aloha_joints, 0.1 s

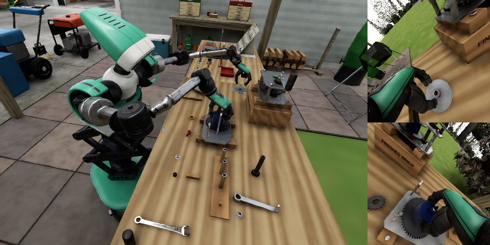R joints 122 21 -86 93 -110 81 -117, 596 37 938, 1 -1 -100, 98 18 1, 51, tips 15 15 124, 24 82 126, 6 80 125, -10 43 56, -22 42 51. L joints 108 69 -73 68 78 -68 9, 653 528 902, 0 0 -100, -98 -18 0, 42, tips 15 -19 124, 24 -76 125, 6 -75 125, -10 -41 66, -21 -39 59. Torso joints 111. Base. Camera 662 -687 1447, -24 74 -62, 93 35 5
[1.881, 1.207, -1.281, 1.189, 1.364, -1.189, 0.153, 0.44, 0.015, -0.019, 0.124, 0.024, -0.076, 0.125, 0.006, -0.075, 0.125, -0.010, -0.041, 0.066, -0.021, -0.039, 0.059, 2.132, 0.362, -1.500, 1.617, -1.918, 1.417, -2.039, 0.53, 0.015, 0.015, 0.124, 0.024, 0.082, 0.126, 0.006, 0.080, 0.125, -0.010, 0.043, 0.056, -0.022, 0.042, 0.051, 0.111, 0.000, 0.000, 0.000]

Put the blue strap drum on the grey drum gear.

[1.881, 1.208, -1.281, 1.190, 1.364, -1.189, 0.153, 0.44, 0.015, -0.019, 0.124, 0.024, -0.076, 0.125, 0.006, -0.075, 0.125, -0.010, -0.041, 0.066, -0.021, -0.039, 0.059, 2.125, 0.366, -1.506, 1.628, -1.927, 1.411, -2.030, 0.37, 0.017, 0.037, 0.120, 0.023, 0.070, 0.124, 0.006, 0.069, 0.122, -0.011, 0.042, 0.056, -0.021, 0.041, 0.052, 0.111, 0.000, 0.000, 0.000]
